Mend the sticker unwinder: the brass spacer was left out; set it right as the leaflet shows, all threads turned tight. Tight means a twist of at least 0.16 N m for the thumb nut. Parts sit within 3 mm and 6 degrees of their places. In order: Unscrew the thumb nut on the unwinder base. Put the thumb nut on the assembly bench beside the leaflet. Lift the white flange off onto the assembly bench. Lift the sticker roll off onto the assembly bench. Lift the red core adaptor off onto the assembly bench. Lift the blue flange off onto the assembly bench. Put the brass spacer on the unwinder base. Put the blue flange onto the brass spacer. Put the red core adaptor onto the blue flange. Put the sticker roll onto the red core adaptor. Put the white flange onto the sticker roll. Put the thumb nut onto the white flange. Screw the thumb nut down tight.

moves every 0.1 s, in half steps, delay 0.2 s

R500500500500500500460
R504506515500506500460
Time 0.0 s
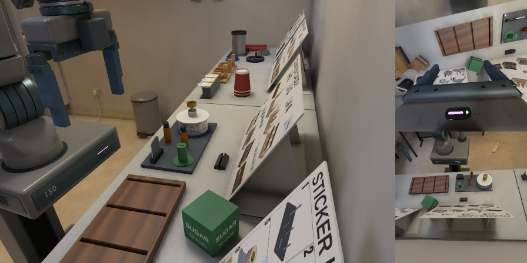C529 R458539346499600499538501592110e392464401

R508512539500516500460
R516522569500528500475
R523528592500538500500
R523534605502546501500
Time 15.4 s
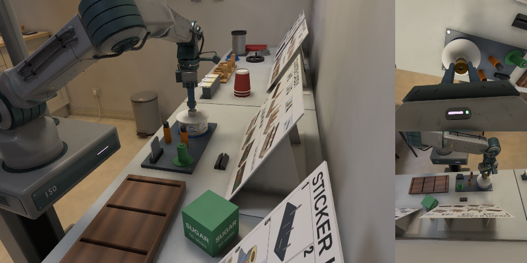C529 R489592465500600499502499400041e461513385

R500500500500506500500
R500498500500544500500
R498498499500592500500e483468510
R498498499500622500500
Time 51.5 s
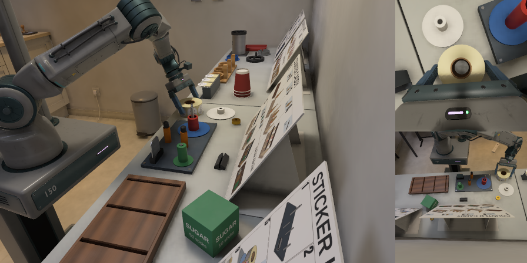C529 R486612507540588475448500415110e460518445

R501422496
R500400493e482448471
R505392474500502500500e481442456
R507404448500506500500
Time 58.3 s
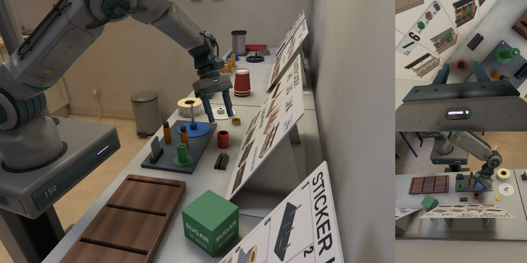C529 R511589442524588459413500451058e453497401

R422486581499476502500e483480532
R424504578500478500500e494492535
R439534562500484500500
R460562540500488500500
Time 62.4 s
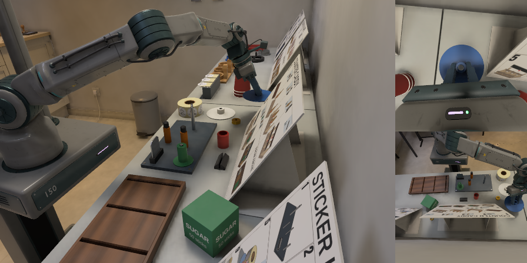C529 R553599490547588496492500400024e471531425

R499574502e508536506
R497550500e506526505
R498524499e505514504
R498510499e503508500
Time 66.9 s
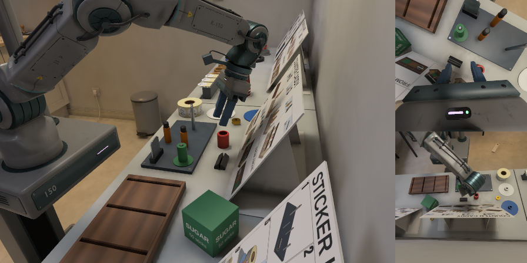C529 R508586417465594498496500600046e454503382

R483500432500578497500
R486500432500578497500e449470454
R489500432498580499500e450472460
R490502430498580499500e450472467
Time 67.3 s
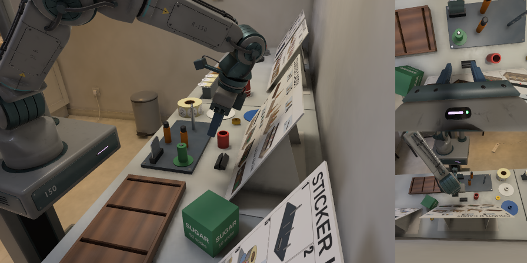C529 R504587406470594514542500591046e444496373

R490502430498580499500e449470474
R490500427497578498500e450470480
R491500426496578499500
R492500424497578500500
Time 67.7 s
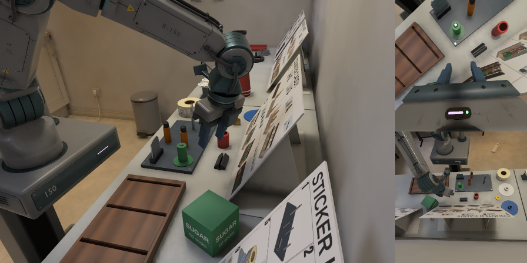C529 R502587392483595526584500554046e434490368

R494502425497580500500
R495502424497580500500
R500502427496578499500
R509502432497572500500
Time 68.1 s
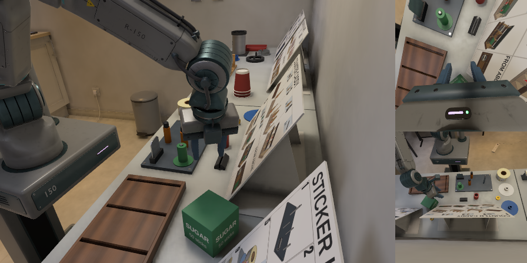C529 R500587377499596529600500502046e426485367

R521502438497548500500e499506492
R534504445499524502500e516522479
R542506457500504500500
R544506468500496500500
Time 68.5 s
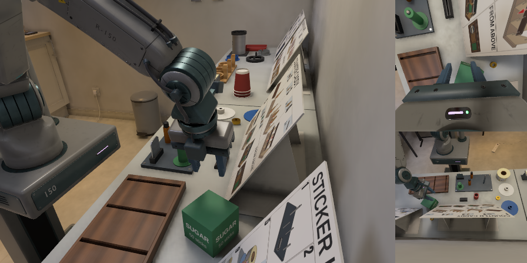C529 R503588362511596525592500460046e425486366

R529504484
hold
R500498500
R500498500
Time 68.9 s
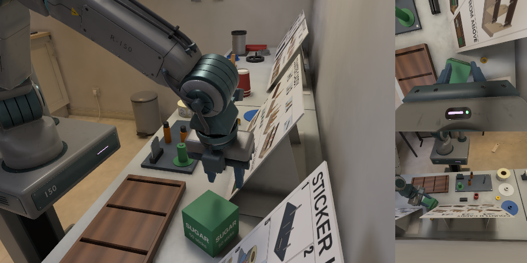C529 R509589358510596526592501462046e429490363

hold
R511502496
R528506489500502500500
R543512482501498498500
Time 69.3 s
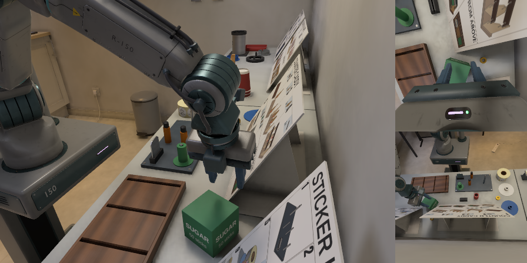C529 R509589358510596526592500462046e430491363

R552514481501490498500
R549514484501480498500
R546514489500472500500
R536512492500464500500
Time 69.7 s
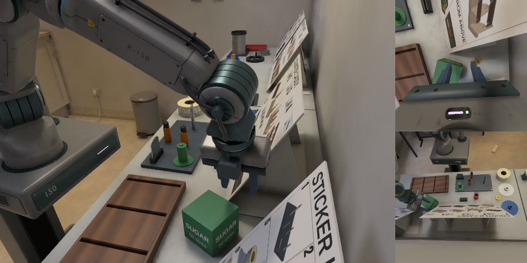C529 R518590355510596527594500466046e437499360

R530510493501462498500
R526510495501460498500
R522510494500460500500
R520510497500460500500
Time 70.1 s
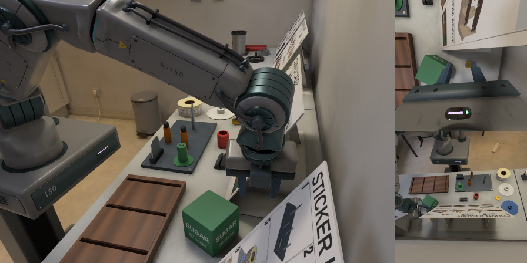C529 R525593353503596529599500489046e445509358

R517508498500460500500
R514508498501460498500
R512510497498460499500
R511510496498460499500
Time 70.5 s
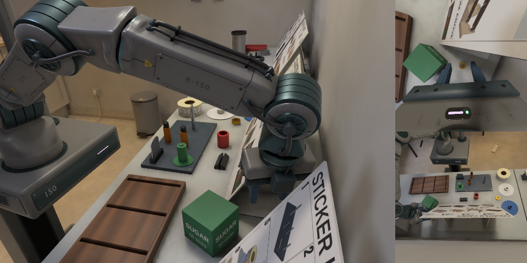C529 R529594352495596529598500517046e451518359

R510510497500460500500
R507512498500460500500
R505514496500460500500
R502514497500460500500
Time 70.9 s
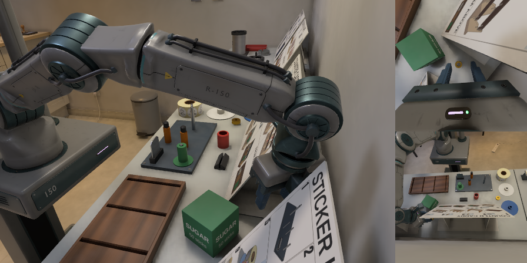C529 R531597351486596526588500547046e456525360

R499516494500460500500
R498522493500460500500e510530503
R494530491500462500500
R493540490500468500500
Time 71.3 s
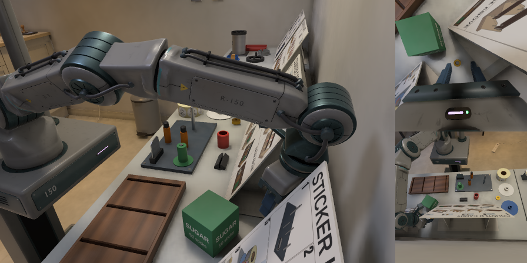C529 R531599350480596522574500567046e460532362

R490548490498476499500
R490550493498484499500
R492548494500492500500
R495542496500496500500
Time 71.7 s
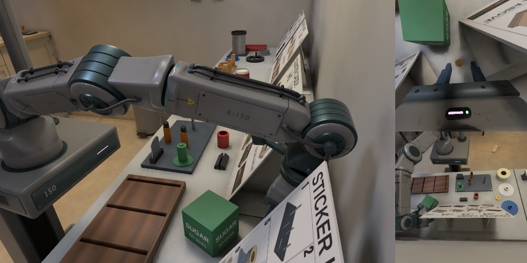C529 R530608349476596517559500581046e461536361

R497536498
R498524499
R498514499
hold
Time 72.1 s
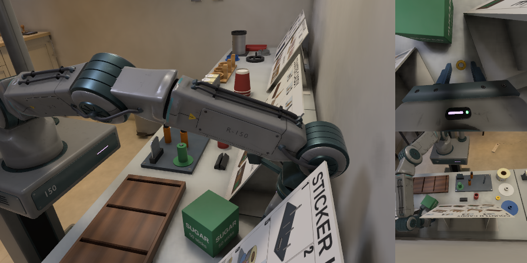C529 R529616348476596516556500583046e461539361

hold
hold
R500498500500500500460
R500498500500500500460
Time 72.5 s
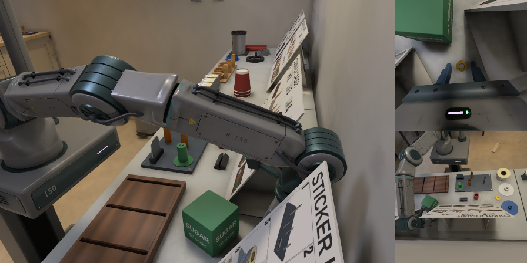C529 R529617348476596516557500582046e461539360

R500500500500500500460
R500500500500500500475
R502496501
R502478501
R503456502500502500500
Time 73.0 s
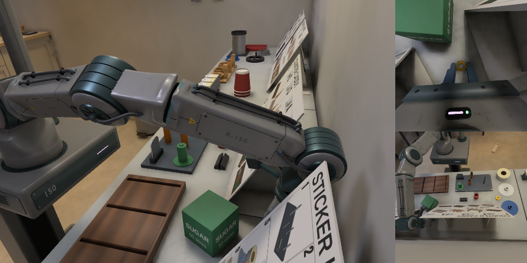C529 R529617348476596516557500582025e461539361

R506438505500508500500
R510436510500514500500
R512440511502526501500
R509452512502536501500
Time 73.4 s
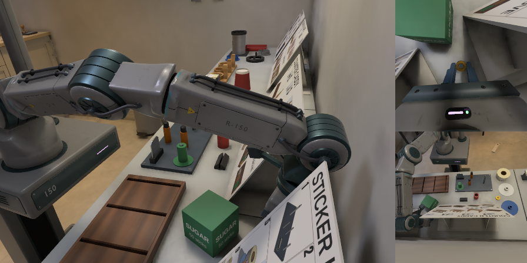C529 R530608348477596517559500580025e461534362

R506464509500544500500
R501474508500544500500
R498480503500544500500
R496486502500542500500
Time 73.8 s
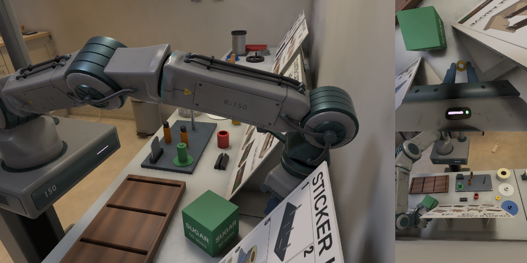C529 R531599351481596522578500563025e458529362

R495486504500540500500e473468482
R492488504500540500500
R489490504500540500500
R488490503500540500500
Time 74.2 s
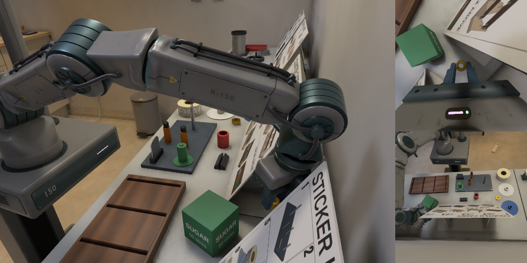C529 R531596351489596526592500538025e454522359

R486490505502540501500
R484490501500540500500
R482490504500540500500
R479488504500540500500
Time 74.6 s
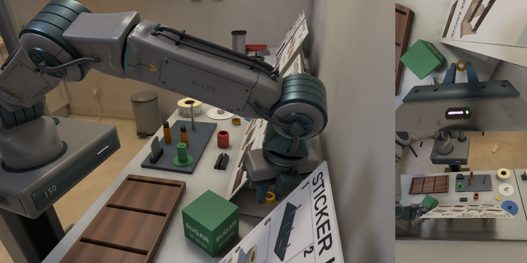C529 R528594352496596529599500511025e448514357

R476490505500540500500
R471488506500540500500
R461486508500538500500
R450484513499534502500
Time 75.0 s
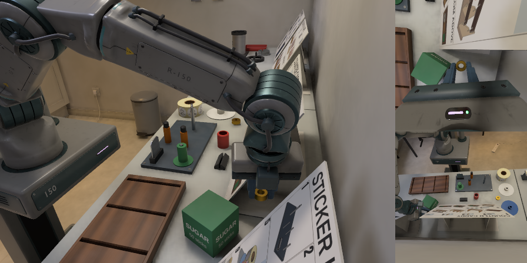C529 R524593353505596528599500483025e441504358

R435482524499522502500
R421478536499508502500e436434519
R414478555500484500500
R414480571503466500500
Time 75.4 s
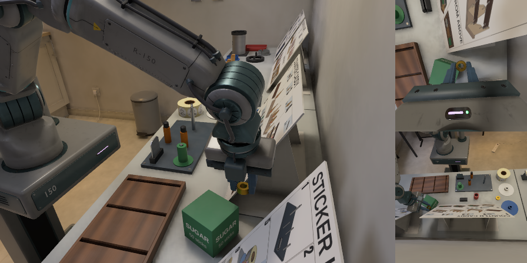C529 R511589358510596526593500464025e430491362

R430484580503448500500
R445486576503436500500
R463490570502426501500
R475494564502422501500
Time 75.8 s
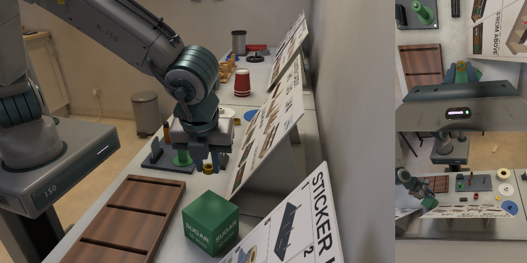C529 R496586373502596528600499494025e422483367

R482496564502420501500e519512502
R486496565500420500500e522512504
R488496563500420500500
R489496564500420500500
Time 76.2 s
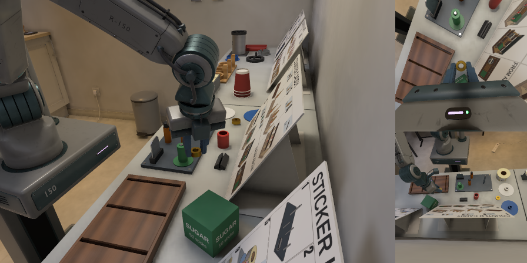C529 R493585384488596527591500541025e425485368

R489498564500420500500
R492496564500422500500
R490496563500422500500e530512517
R493496562500422500500
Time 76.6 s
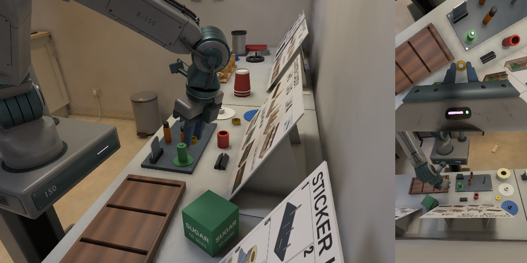C529 R491584396476596516556500583025e431486371

R492496561501422498500
R493496562501420498500
R493498562500420500500
R496498562500422500500e530512527
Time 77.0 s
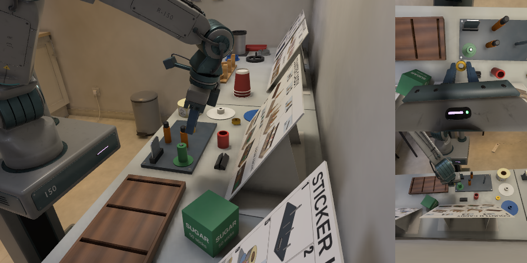C529 R489583410471596499498500600025e436488376

R496496562500422500500e527512528
R497496560501422498500e524510528
R498496563501420498500e522508531
R498496563501420498500e522508531
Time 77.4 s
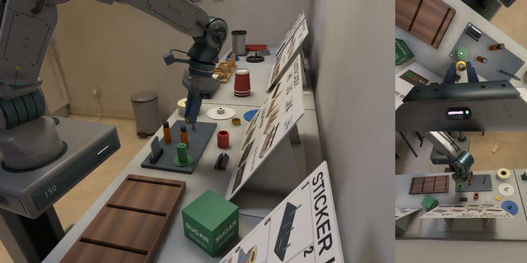C529 R489583423475596484446500584025e442490382

R498496563500420500500e522508531
R499498564500422500500e520508530
R499498564501422498500e517508530
R499496564501422498500e516508529
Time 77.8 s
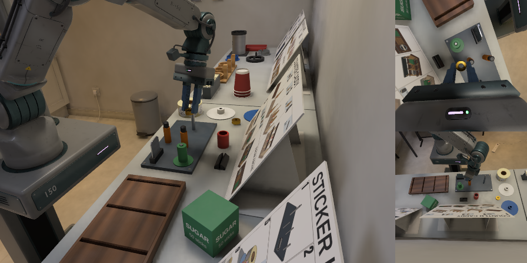C529 R489582434485596474413500549025e446492388

R501496566501420498500e515510526
R500498567501422498500e516510525
R500498567501422498500e515512524
R500496567501422498500e514510521
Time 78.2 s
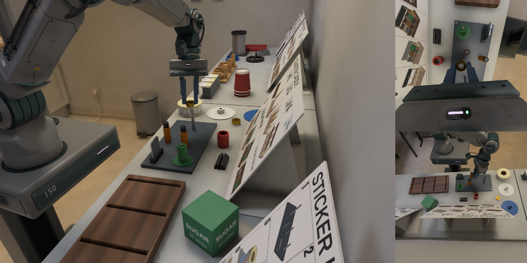C529 R490582449503596471401500489025e450494393

R500500563501422498500e515514516
R501508556500428500500
R500524540500452500500
R499536524500478500500
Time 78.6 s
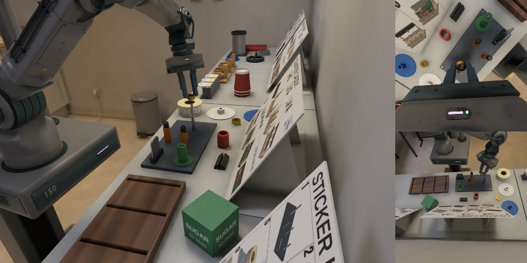C529 R490582460516596475417500445025e453497397

R500528510
hold
R497500500
R498500499
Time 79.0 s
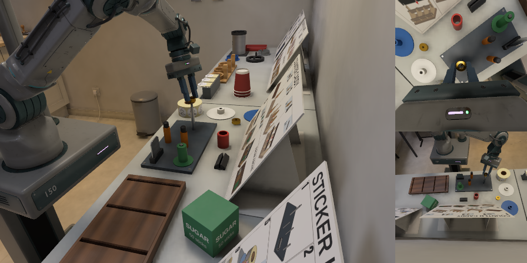C529 R490587465520595478426500432025e455499399

hold
R500504500
R498512499
R498520499
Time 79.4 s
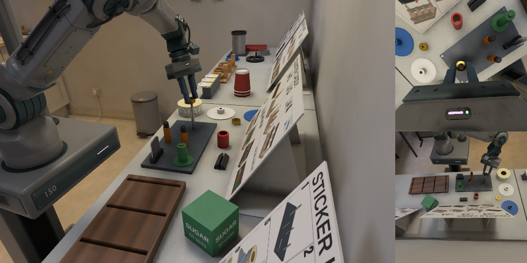C529 R490587465520596478426500433025e455499399

R498524499
R500526500
R500528500e513518500
R500536500
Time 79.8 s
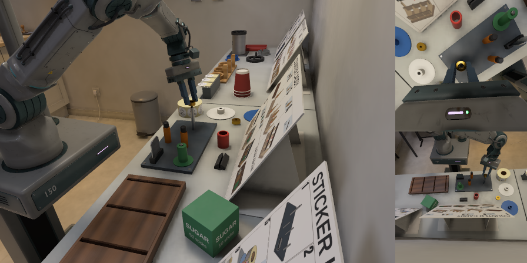C529 R489591465520596478426500433025e457501400

R498548499497500498500
R498556499493498492500
R498560499490500490500
R500558500492500491500
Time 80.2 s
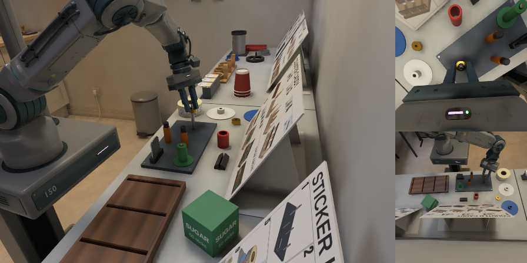C529 R489599465521595477426500433025e460505403

R500554500e520532523
R498544499e518530509
R498534499
R498520499
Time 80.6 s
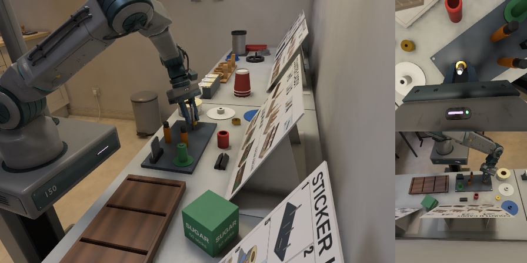C529 R490610465525593472426500432025e463511407

hold
hold
R500500500
hold
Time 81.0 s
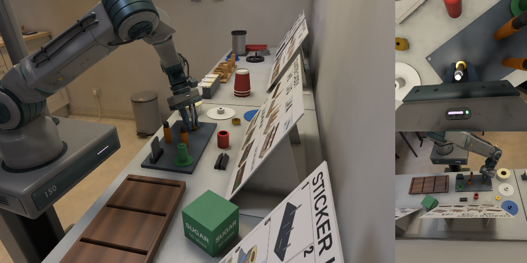C529 R490614465525593473426500432025e464512408

hold
hold
R500500500500500500521
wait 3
R500498500
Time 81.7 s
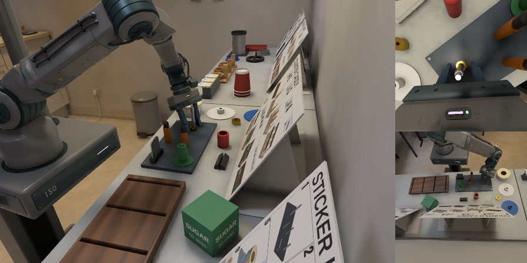C529 R490614465525593473426500432046e464512408

R500480500
R500458500
R500428500
R500406500e467450480
R501392498e462448477
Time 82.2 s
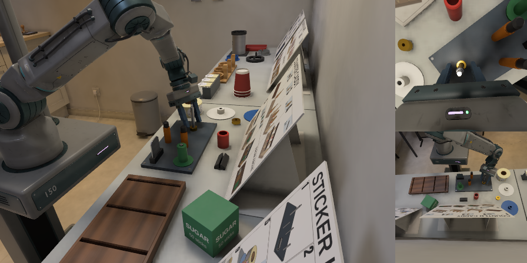C529 R490604465525593473426500432046e461507407

R504392501e463452480
R533416512498490499500e479474494
R567448528497476498500e503504510
R594480538497466498500e524530521
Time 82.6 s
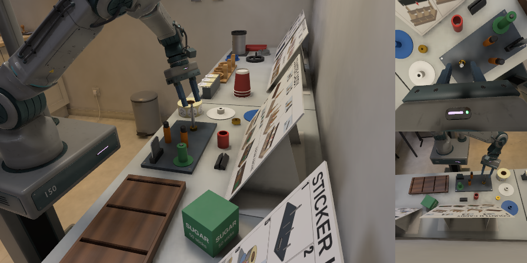C529 R491586465526593473428500431046e455498403

R604494541498464496500e531540526
R606500542498464493500e532544527
R608502543498464493500
R608504546498462493500
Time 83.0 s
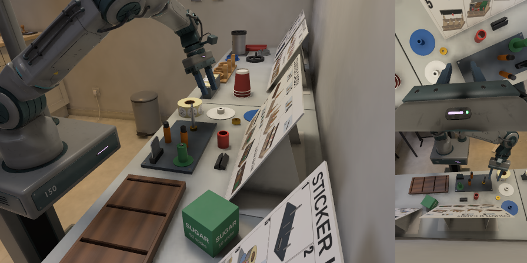C529 R511583473534592478446500416046e460505408

R608502543499462494500
R606504545500462493500
R606506545500462493500
R600524543500462493500e528566536
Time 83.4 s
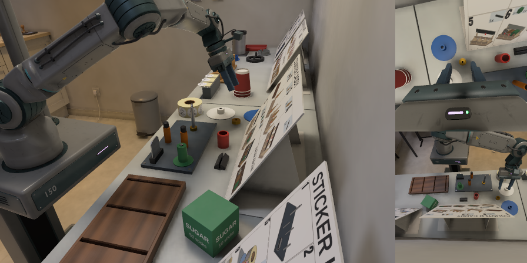C529 R532583481541590486468499405046e466515415

R590546540500464493500e528574533
R568574529500474493500e524572528
R544592521e516566525
R522588511e512554517
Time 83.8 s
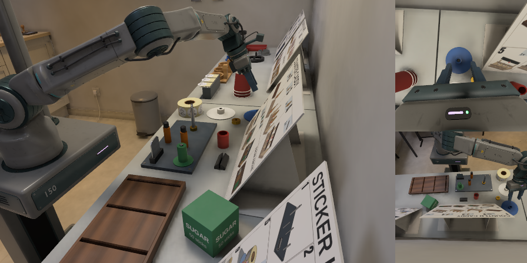C529 R550591489546589495491499400046e471528422

R508572503
R501542498
hold
hold
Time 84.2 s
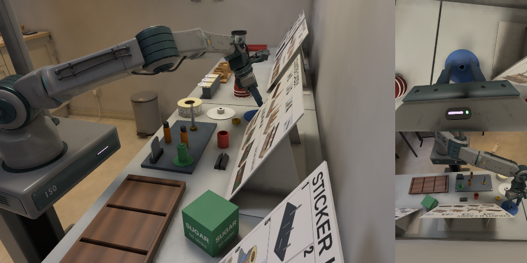C529 R553606490547588496492500400046e473536424

hold
hold
R500522500
R500542500
R500550500
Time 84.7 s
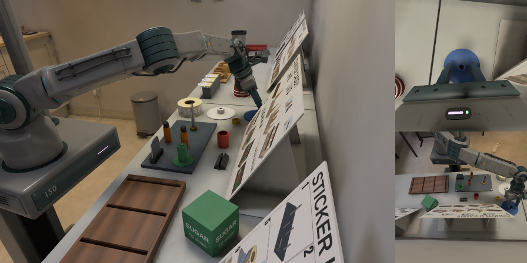C529 R553606490547588496492500400046e473537424

R500538500
R500522500
hold
hold
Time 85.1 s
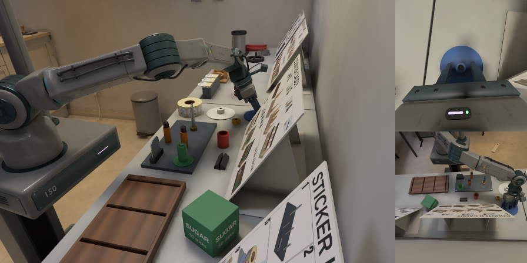C529 R553615490547588496492500400046e473541425

hold
R500500500500500500460
R500500500500500500460
R500500500500500500460
R498500499500500500490
